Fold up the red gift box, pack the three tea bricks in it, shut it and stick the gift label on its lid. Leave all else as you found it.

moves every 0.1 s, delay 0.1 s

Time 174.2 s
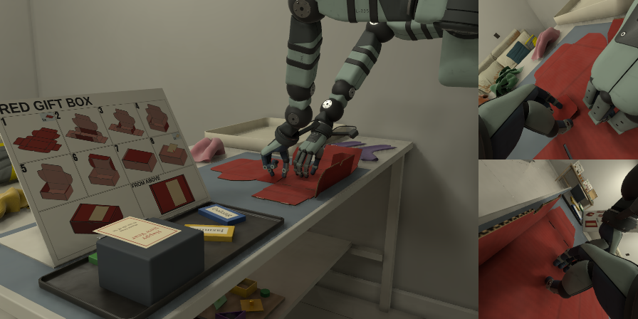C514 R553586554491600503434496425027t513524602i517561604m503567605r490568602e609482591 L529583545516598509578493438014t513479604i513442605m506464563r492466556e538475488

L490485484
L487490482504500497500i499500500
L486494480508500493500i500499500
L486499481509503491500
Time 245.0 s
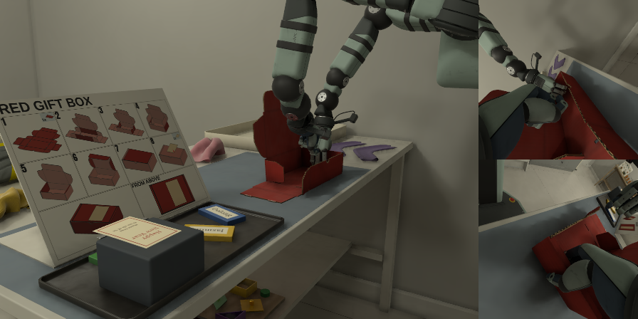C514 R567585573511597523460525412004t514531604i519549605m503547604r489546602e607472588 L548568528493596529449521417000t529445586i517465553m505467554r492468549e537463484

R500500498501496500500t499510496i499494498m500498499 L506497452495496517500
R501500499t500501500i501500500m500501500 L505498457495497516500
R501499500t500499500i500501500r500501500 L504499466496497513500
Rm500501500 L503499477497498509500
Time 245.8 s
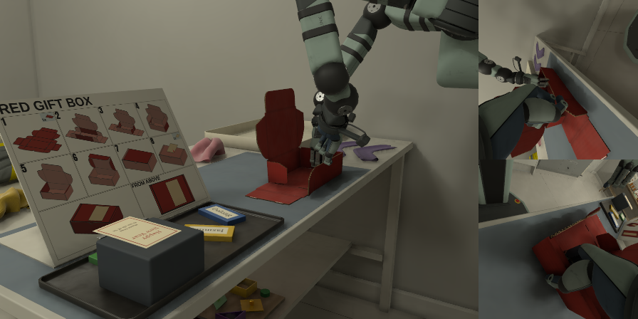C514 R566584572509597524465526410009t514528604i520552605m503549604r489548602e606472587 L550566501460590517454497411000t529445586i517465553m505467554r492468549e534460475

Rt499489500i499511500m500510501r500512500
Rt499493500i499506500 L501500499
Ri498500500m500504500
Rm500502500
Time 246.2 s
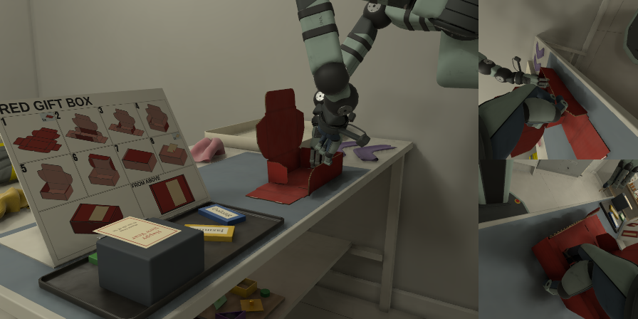C514 R566584572509597524465526410030t513518604i519562605m503559605r489559602e606472587 L550566501460590517454496411000t529445586i517465553m505467554r492468549e534460475

Li500501501
Lt500506505i500505512
Lt498519515i500498535m500499503r500500501
Lt490546520i499472550m500499504r500499504
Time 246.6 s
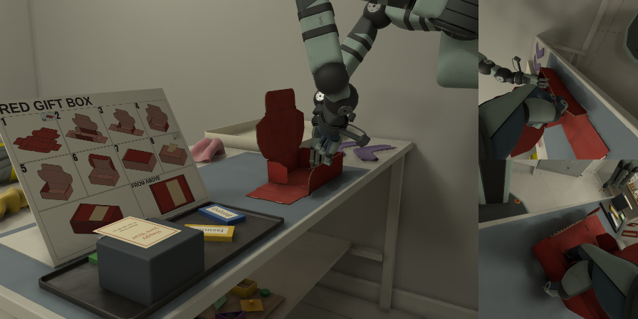C514 R566584572509597524465526410031t513517604i517561605m503561605r489561602e606472587 L550567501460590517454497411000t529446587i517467556m505467554r492468549e534460475

Lt487554513i498445539m500498507
Lt487544503i497449516m500498506r500499504
Lt491526497r500499503
Li497489497
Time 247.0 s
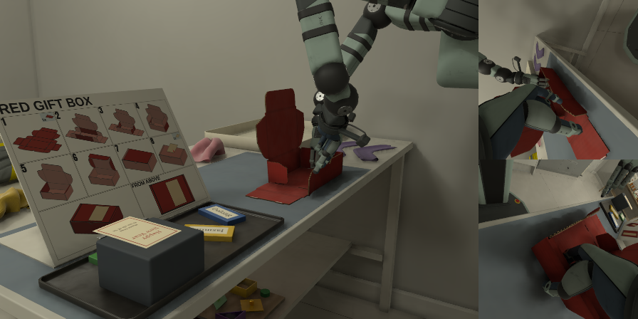C514 R566584572509597524465526410031t513517604i517561605m503561605r489561602e606472587 L550567501460590517454497411043t518499606i516422607m505465561r492467553e534460475

hold
hold
R501497500t500498500i500503500m500503500r500503500 L502502500t499498501i499502501
R502491500499502501500 L502505500t500495501i500506501
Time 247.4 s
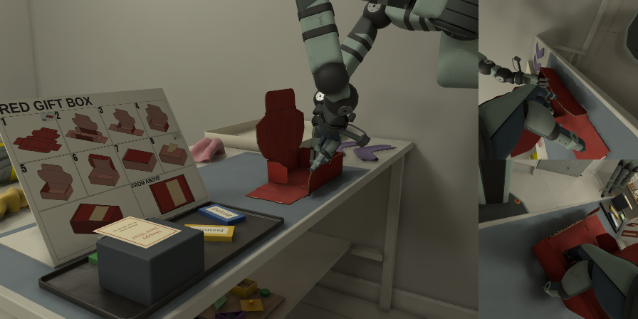C514 R566584572509597524465526410031t513517604i517561605m503561605r489561602e606472587 L550566501460590517454497411060t513510603i513411604m505464562r492466555e534460475

R503472500493510504500t500495500i500506500m500505500r500506500e522485519 L503508499t500491501i500509501
R503455496486518507500t500495500m500504500 L503511499t500489501i500510501
R494457481485517508500 L504514499t500491500i500510500
R485474466488512507500m500502500 L504517499i500511500
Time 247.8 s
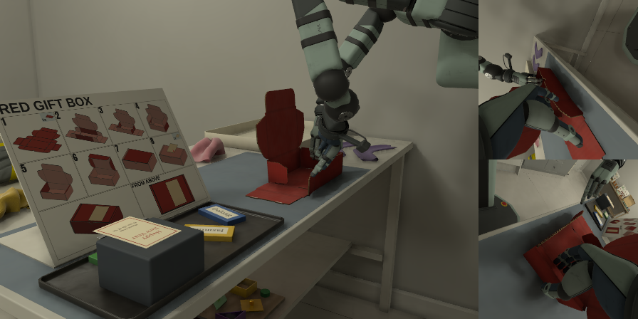C514 R566574572507599513452515414040t512513604i517566605m503566605r489567602e615465594 L550570501460590517454497411048t513503604i513421605m505464562r492466555e533465475

R481503464493507504500 L502520498501499500500t500497499i500511500
R484528471496503502500 L500522498t500497498i500511500
R491538483 L498520500t500494500i500511500
R498535494 L497515503t500491500i500511500
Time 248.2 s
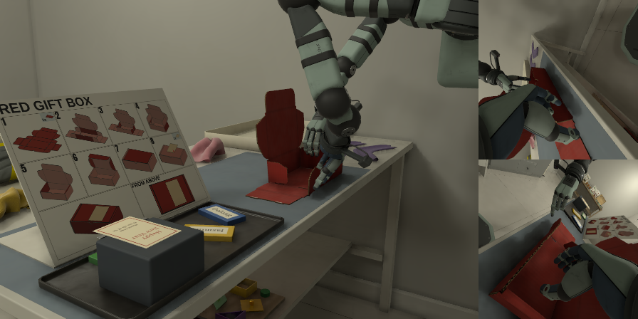C514 R560573558501600500441501419044t512511604i517567605m503568605r489568602e613470594 L551578501460590518455497411034t513495605i513434606m505464562r492466555e531474474

R502528499 L497510504t500489500i500511500
R503522499 L496506504t500490500i500507500
R502518499 L497504502t500490500i501506500
R502515499 L498503501t500490500i501504500
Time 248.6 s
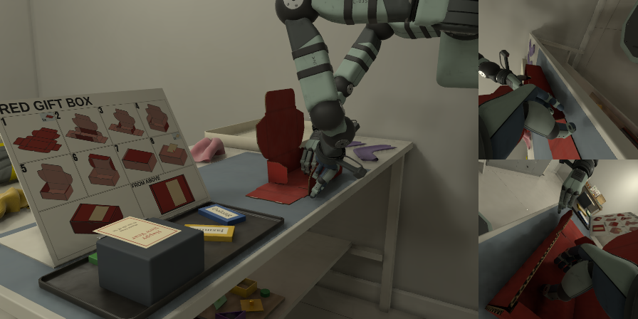C514 R559586556500600500441500419043t512511604i517567605m503567605r489568602e610481592 L549584502460590518455497411017t513484605i513447606m505464562r492466555e531478475

R503516500i500502501 L498502501t500489500i500503500
Rt500503501i500504501 Lt500491498i501511497m500500499
R504516502t500505501 Lt500499500i500501500m500499500
Ri500506501m500503501 Lt500499500
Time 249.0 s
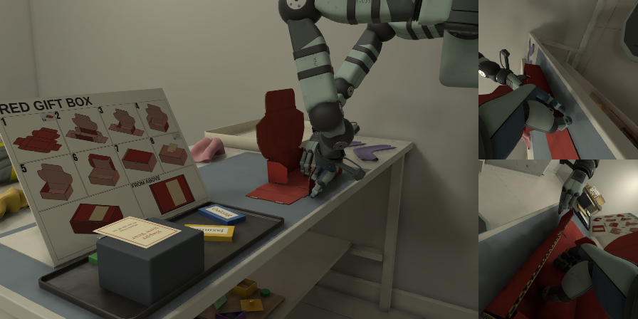C514 R558586555499600500441499419044t512507604i518564605m503566604r489568602e609482591 L549584502460590518455497411004t513474605i513451606m505464562r492466555e532479476

Rt500506501i500507501 Lt501493498i501504498
Rt500507500i500508501 Lt500498500i500498500
Rt500508500i500509501m500503501 L498500501
Ri500509501 Lt499502501
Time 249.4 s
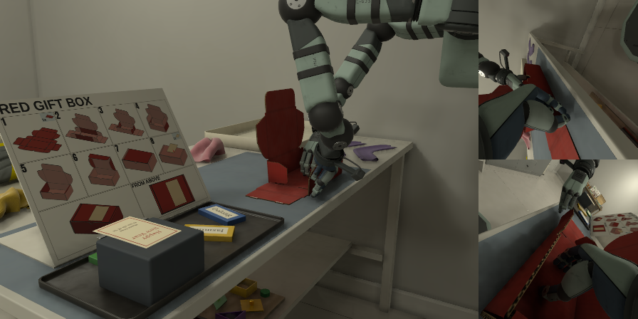C514 R558586555500600500441500419044t513508605i518564605m503566605r489568602e609481591 L549585503460590518455497411000t513469604i514456604m505463562r492466555e532479476

Rt500508500i500510501m500503501 L498500501i499498501
R504517501m500503502
Rt499509501i499510501
Ri499511501
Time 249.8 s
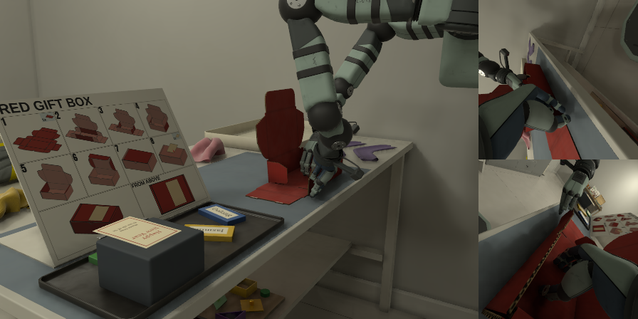C514 R558586556499600500441499419044t513509604i518565605m504567605r489568602e609481591 L548585503460590518455497411001t513470604i513451606m505463562r492466555e532479476

Rt499509500 L497501502
L492501506
Rt499505500i500506500m500502501 L488500510
Rt500506499i500499500m500499500 L487500510502501500500
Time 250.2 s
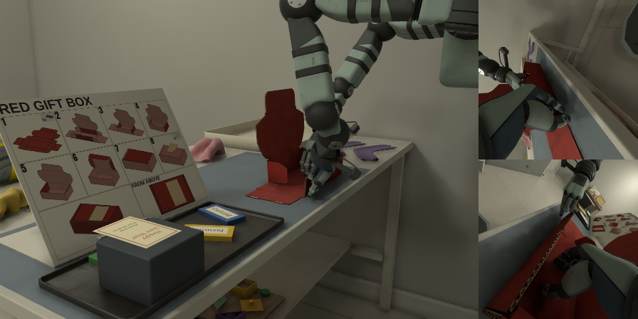C514 R558586556499600500441499419045t513510605i518567606m504568606r489568602e609481592 L546585505460590518455497411001t513470604i513451606m505463562r492466555e532478477

Rt500508499i500497499m500498499 L487500510504502500500r500500501
Rt500507499 L488500509505502499500
Rt500507500i500499500 L490500510505502498500
L492500511504502497500
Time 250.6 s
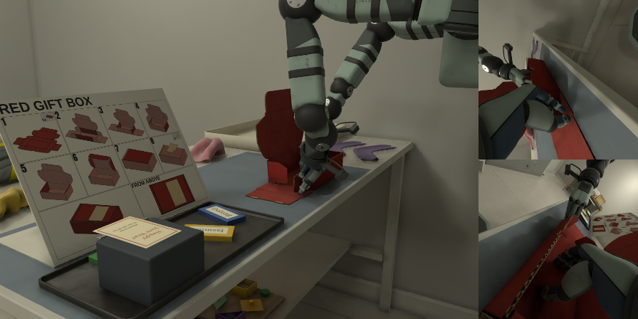C514 R558586555500600500441500419045t513507604i518565604m504565604r489568602e609482591 L541585509461589524453503412001t513470604i513451606m505463562r492467556e532478476

L494499513503503495500
Rt500510500i500499501 L495497514502503492500r500499500
Rt500511500 L495496516500503488500
L495497518497502483500
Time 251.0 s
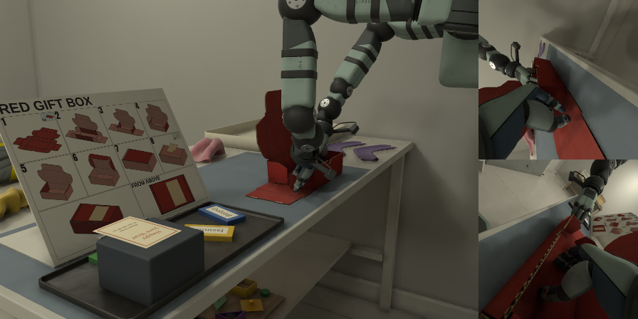C514 R558586555500600500441500419045t513506604i518564604m504565604r489568602e609482591 L539584513468590529450510414001t513470604i513451606m505463562r492466556e532478476

L496497518494502478500
L499498518490501475500
L502499518488500476500m501500500r500501500
L506500517488500481500
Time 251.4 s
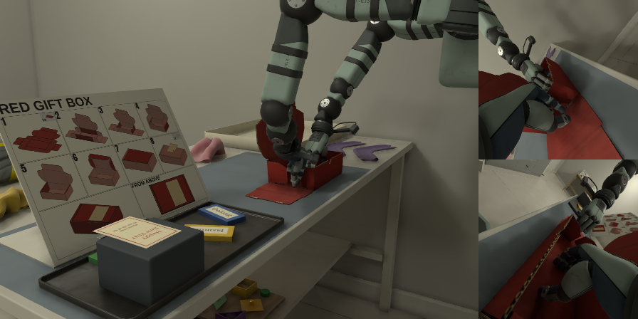C514 R558586555499600500441499419045t514507604i518564605m504566604r489568602e609482591 L539583521502598519452518414000t513470604i513451606m505463562r492466556e533477478

L509501515490500485500
L511501513492500487500
L512502510492500490500m499500500
L514501508493500494500
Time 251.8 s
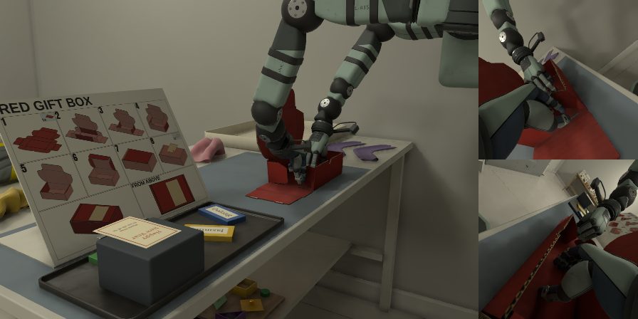C514 R558586555499600500441499419045t514507604i518564605m504566604r489568602e609481591 L544583526524597506456516412000t513470604i513452606m506463562r492467556e534481481

L514500506493501498500
L514500503493502500500
Rt499510499 L510500501494501500500i500499499
L505500501
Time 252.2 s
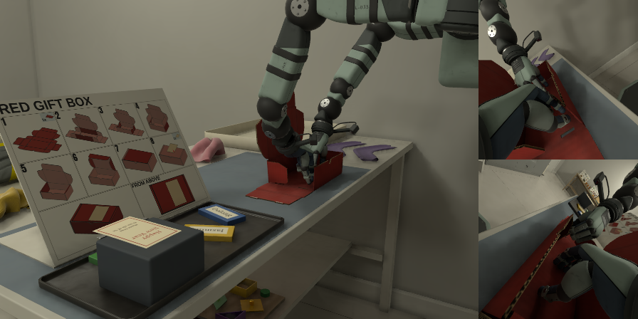C514 R558586555499600500441499419045t514507604i518564605m504566604r489568602e609481591 L550583528527596495455508411000t513470604i513452606m505463562r492467556e536479486

Rt499509500 L501500501499500500500i500498500
Rt499508500i499500500
Rt499507500
hold
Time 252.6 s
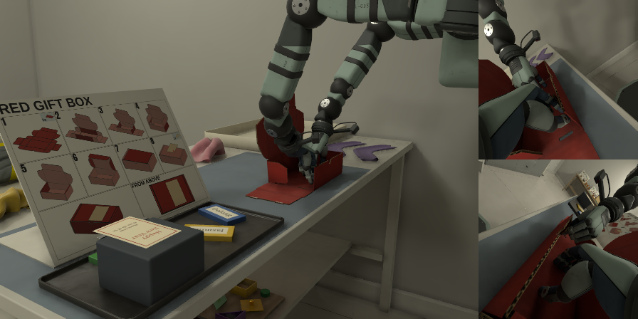C514 R558586555499600499441499419045t513507604i518565605m504566604r489568602e609482591 L551583528527596494455506411001t513470604i513451605m505463562r492467556e537478488

Rm500501501 L495501500502500500500
L487501498507499500500i499498501
Ri500500501 L481501495511498502500
L480500491511499507500
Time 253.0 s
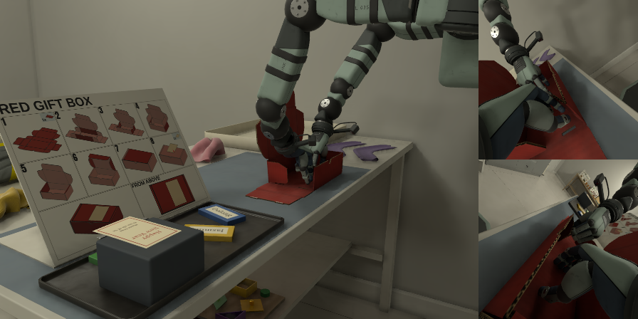C514 R558586555499600500441499419046t513507604i518565604m504566604r489568602e609482591 L547583528526596500456512411002t513470604i513450606m505463562r492467556e536480485

L483500488510500512500i500501500
L488499486510500515500
L493500484510500518500i500502499
Rt500507501i500501501 L496501483512499522500
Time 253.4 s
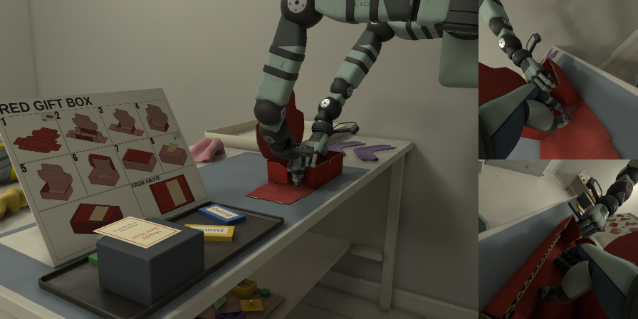C514 R558586555499600499441499419045t513507604i518564605m504565605r489568602e609482591 L540583523508598516453518413001t513470604i513450606m505463562r492467556e533479480

L497503485510499520500
Rt499506501 L498502492505500511500
hold
Rt500508500i500501500
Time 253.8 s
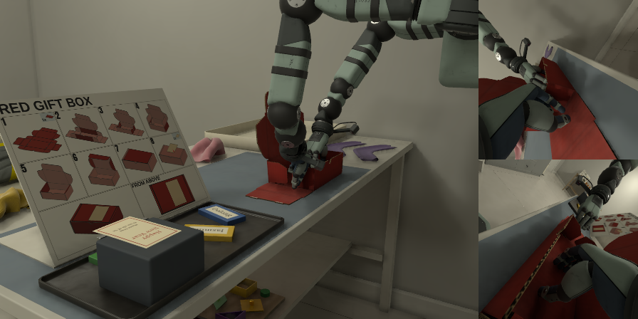C514 R558586555499600500441499419045t513507604i518564605m504565605r489568602e609482591 L539583518486595527450517415000t513470604i513452605m505463562r492467556e532477478

Rt500510500i499500500m500501500
Ri500499500
L500501501
Rt500510499 L501502502
Rt500511499
Rm500500501
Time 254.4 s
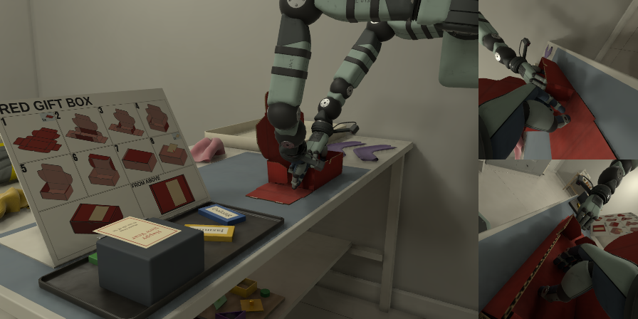C514 R558586555500600500441500419045t513507604i518564604m504565604r489568602e609481591 L539584518486595527450517415000t513470604i513452605m505463562r492467556e532478478

Rt500510500
Rt499509501i500499501
Rt499507501i500500501m500501501 L499500500500499500500t500502500i500498500
L497498495498492498500t500505500i499494500
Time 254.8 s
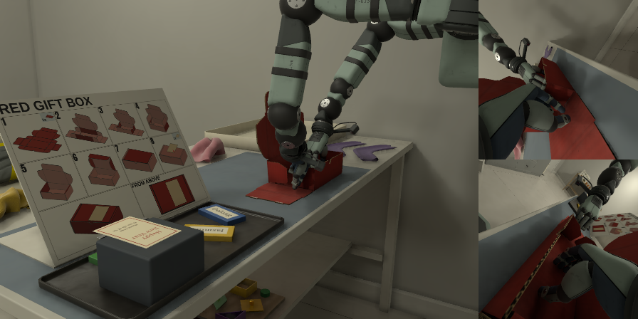C514 R558586555499600500441499419045t513507604i518564605m504565605r489568602e609482591 L539584518486595527450517415000t513470604i513452605m505463562r492467556e532478478

L494495490495484495500t500508500i499492500
Rt500510499i499499500m499500500 L492492483491475491500
Rt500511499 L489490478489469489500
Rt500512499 L487491477489466490500
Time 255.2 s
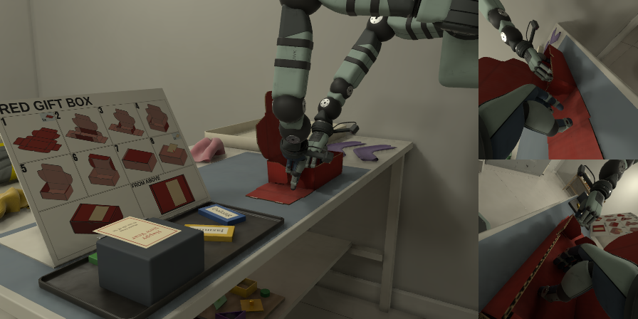C514 R558586555499600500441500419045t513507604i518564605m503565605r489568602e609481591 L537581512490598514477511403011t512478604i513445605m505463562r492467556e532473476

Rt500511500 L486493478488466491500
Rt500509500 L485496480489467494500
Rt500508501i500500501m500501501 L483498484489470497500
Rt500507501i500501501 L482501486489471499500
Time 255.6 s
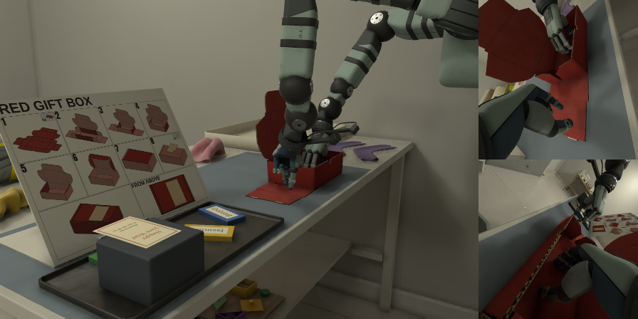C514 R558586555499600500441499419045t513507604i517564604m503565604r489568602e609482591 L531579502499600495526496404013t512478604i513444605m505463562r492467556e533463473

L481503487488471500500
Rt500508499i500500501 L481503487488471500500
Rt500511499i500499500m500501500 L482503487489472500500
Rm501500500 L488510493492480501500
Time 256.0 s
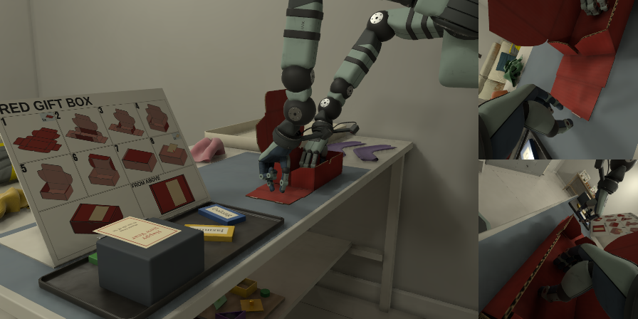C514 R558586555499600500441500419045t513507604i518564605m503565605r489568602e609481591 L524579497504598481559482421013t512478604i513444605m505463562r492467556e537459480

Rt500510500m500501500 L495517500496489501500
Rt500508500i500500501 L501516505498495500500
Rt499507501 L504511508
Rt499506501 L505505509
